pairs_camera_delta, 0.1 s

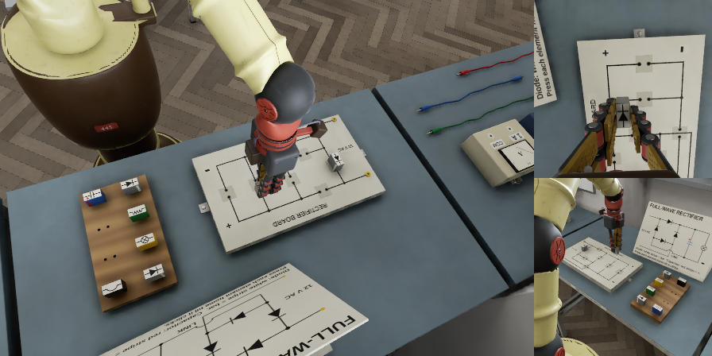R -3 11 697, -10 45 89, -38 -84 39, 19. Camera 743, 9 -46 -88

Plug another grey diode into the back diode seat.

position x=+57 y=-8 z=+12 rotation rx=+0.1 ry=+0.4 rz=-0.2 grip=-19
